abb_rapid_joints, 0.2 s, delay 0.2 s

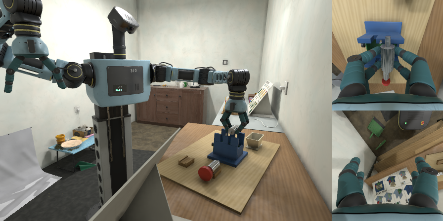R joints 25 109 6 115 -60 109 117, 330 -383 356, 0 0 -100, 0 100 0, 112, tips 19 -66 131, 19 66 131, -19 66 131, -19 -66 131. L joints 84 44 -80 76 -96 94 44, 570 281 142, 0 0 -100, 98 22 0, 23, tips 18 19 131, 19 -20 131, -19 -20 131, -19 19 130. Torso joints 679. Base. Camera 1002 -423 416, -77 59 -24, 61 79 0
T_ROB_R: MoveAbsJ [24.9,108.5,5.7,114.7,-59.8,109.4,116.7], vmax, fine, tool0;
T_ROB_R: g_MoveTo 111.7;
T_ROB_R: Set_thumb [18.6,-65.8,131.2];
T_ROB_R: Set_index [18.6,65.7,131.2];
T_ROB_R: Set_middle [-18.6,65.7,131.2];
T_ROB_R: Set_ring [-18.6,-65.7,131.2];
T_ROB_L: MoveAbsJ [83.9,44.3,-80.4,75.8,-96.0,93.6,43.6], vmax, fine, tool0;
T_ROB_L: g_MoveTo 22.6;
T_ROB_L: Set_thumb [18.4,19.3,130.5];
T_ROB_L: Set_index [18.6,-19.5,130.8];
T_ROB_L: Set_middle [-18.6,-19.7,130.5];
T_ROB_L: Set_ring [-18.6,19.4,130.4];
Set_torso [678.9];
Set_base [0.0,0.0,0.0];

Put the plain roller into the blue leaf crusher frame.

T_ROB_R: MoveAbsJ [25.0,108.5,5.6,114.7,-59.9,109.4,116.8], vmax, fine, tool0;
T_ROB_L: MoveAbsJ [83.1,43.9,-80.7,75.3,-96.5,92.5,43.6], vmax, fine, tool0;
T_ROB_L: g_MoveTo 7.8;
T_ROB_L: Set_thumb [18.4,-2.5,121.2];
T_ROB_L: Set_index [18.6,12.3,115.0];
T_ROB_L: Set_middle [-18.6,10.0,115.7];
T_ROB_L: Set_ring [-18.6,-10.4,115.1];
Set_base [0.2,0.0,0.0];
